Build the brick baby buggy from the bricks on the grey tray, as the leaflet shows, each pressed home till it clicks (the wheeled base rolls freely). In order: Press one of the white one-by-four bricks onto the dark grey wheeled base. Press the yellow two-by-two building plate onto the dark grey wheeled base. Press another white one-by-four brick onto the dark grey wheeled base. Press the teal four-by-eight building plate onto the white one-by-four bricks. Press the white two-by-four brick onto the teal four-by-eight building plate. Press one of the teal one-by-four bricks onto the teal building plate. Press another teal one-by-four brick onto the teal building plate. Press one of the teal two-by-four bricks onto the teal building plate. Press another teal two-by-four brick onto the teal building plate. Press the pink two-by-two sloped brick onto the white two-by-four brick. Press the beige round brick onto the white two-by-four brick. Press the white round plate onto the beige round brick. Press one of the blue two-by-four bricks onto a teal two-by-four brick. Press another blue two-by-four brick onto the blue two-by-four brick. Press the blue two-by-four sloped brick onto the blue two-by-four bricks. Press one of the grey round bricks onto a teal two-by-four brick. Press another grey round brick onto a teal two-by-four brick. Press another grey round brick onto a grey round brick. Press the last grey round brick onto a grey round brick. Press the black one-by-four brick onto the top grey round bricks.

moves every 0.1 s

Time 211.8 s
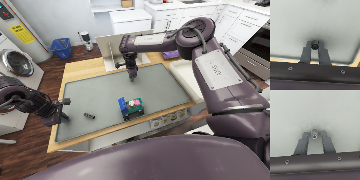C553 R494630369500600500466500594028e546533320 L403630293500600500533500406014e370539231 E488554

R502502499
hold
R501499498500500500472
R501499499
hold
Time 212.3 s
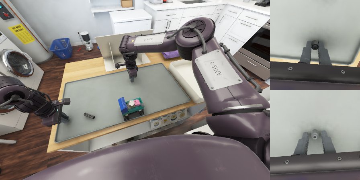C553 R494630369500600500466500594028e546533321 L403630293500600500533500406014e370539231 E488554

hold
hold
hold
hold
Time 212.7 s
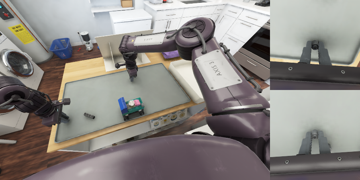C553 R494630369500600500466500594014e546533321 L403630293500600500533500406014e370539231 E488554

hold
R503491492
R505482483
R509477471
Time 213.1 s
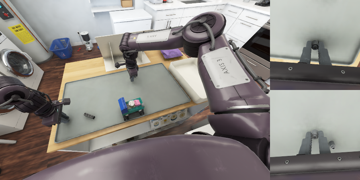C553 R496625364500600500466500594014e550530320 L403630293500600500533500406014e370539230 E488554

R512477460
R513477455
R513478454
R513479454e526485491
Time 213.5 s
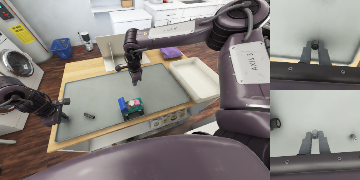C553 R500615345500600501466499594014e564523318 L403630293500600500533500406014e370539231 E488554

R514479454e524483489
R514478453e521479486
R514480454e518481486
R512485460e515488489
